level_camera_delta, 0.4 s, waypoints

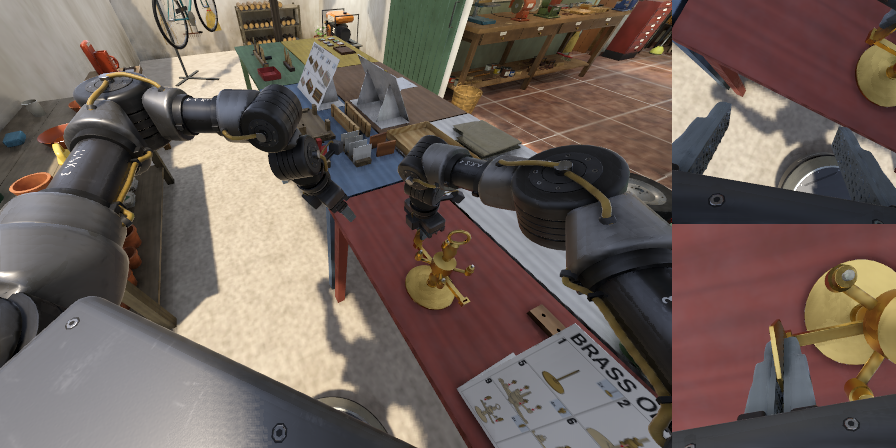R 252 565 456, 24 97 10, 40 0 -91, 3. L 7 441 448, 38 87 30, 62 0 -79, 84. Base. Camera 715, 0 75 66, 100 0 0

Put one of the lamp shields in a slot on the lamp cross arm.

R499500499500500500521 L500500500 B500500500
